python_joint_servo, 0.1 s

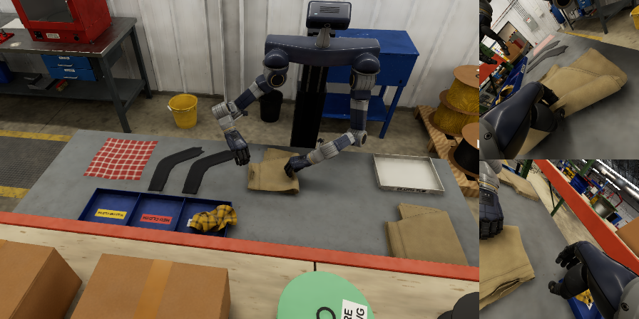R joints 73 50 -52 97 76 -86 -35, 479 -322 181, 13 11 -98, 76 63 17, 40, tips 15 19 124, 21 75 125, 4 74 125, -13 75 122, -28 77 109. L joints 8 21 -41 90 52 -79 -55, 380 -79 20, 0 -16 -99, 4 99 -16, 2, tips 18 -47 119, 18 -64 125, 4 -62 125, -12 -60 122, -28 -59 109. Torso joints 593. Base. Camera 1496 -173 1183, -71 -11 -70, -14 99 -2
right.servo_j([1.271, 0.865, -0.904, 1.701, 1.329, -1.505, -0.613])
right.gripper.move(0.040)
right.move_thumb(0.015, 0.019, 0.124)
right.move_index(0.021, 0.075, 0.125)
right.move_middle(0.004, 0.074, 0.125)
right.move_ring(-0.013, 0.075, 0.122)
right.move_little(-0.028, 0.077, 0.109)
left.servo_j([0.133, 0.363, -0.718, 1.572, 0.909, -1.370, -0.969])
left.gripper.move(0.002)
left.move_thumb(0.018, -0.047, 0.119)
left.move_index(0.018, -0.064, 0.125)
left.move_middle(0.004, -0.062, 0.125)
left.move_ring(-0.012, -0.060, 0.122)
left.move_little(-0.028, -0.059, 0.109)
torso.move(0.593)
base.move(0.000, 0.000, 0.000)

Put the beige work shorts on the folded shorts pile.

right.move_thumb(0.015, 0.019, 0.125)
right.move_ring(-0.012, 0.074, 0.121)
right.move_little(-0.028, 0.076, 0.109)
left.servo_j([0.131, 0.376, -0.711, 1.585, 0.930, -1.391, -0.958])
left.gripper.move(0.000)
left.move_thumb(0.020, -0.070, 0.105)
left.move_index(0.020, -0.041, 0.116)
left.move_middle(0.004, -0.052, 0.120)
left.move_ring(-0.012, -0.058, 0.122)
left.move_little(-0.028, -0.060, 0.109)
